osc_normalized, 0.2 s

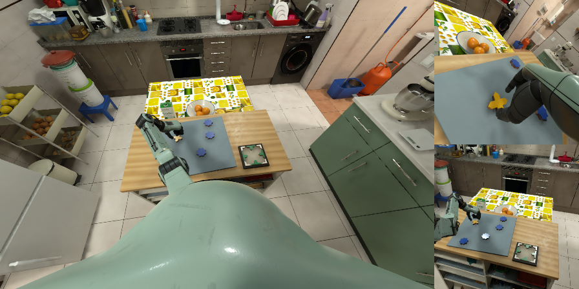R 693 262 64, 1 -2 -100, 57 -82 2, 31, tips 20 22 149, 20 90 150, 8 53 90, -13 48 80. Camera 100 0 847, 54 -1 -84, -2 -100 0

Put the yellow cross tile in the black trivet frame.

[0.007, 0.020, -0.045, 0.002, 0.003, 0.005, 0.47, 0.000, 0.000, 0.000, 0.000, 0.000, 0.000, 0.000, 0.000, 0.000, 0.000, 0.000, 0.000]
